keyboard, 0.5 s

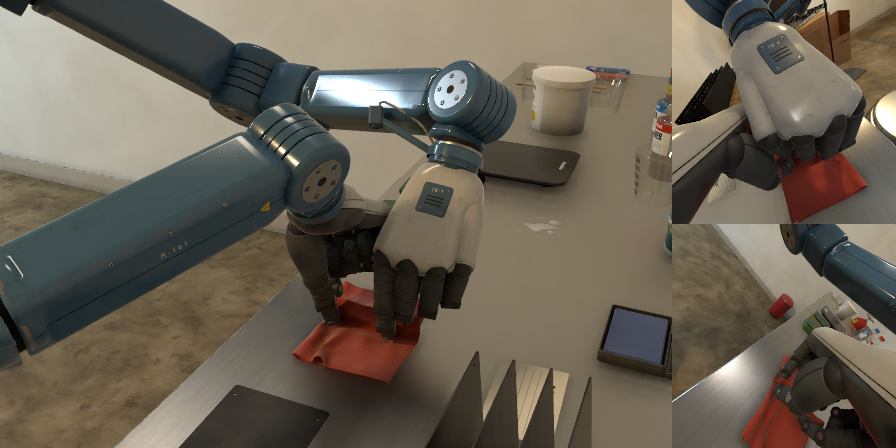R -5 510 801, 12 99 -3, 20 0 98, 0, tips 22 57 174, 25 77 176, 9 64 89, -14 61 79, -31 60 72. L 67 511 770, -11 99 5, 35 -1 94, 0, tips 23 -60 174, 23 -81 175, 10 -64 89, -15 -61 80, -31 -60 72. Camera 530, 0 44 90, 100 1 0

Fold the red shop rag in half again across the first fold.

R> a1 r31 k1 thumb -1 -6 3 index 0 6 4 middle 0 0 -1 ring -1 1 -1 little -1 1 -1 L> a1 r31 k1 j1
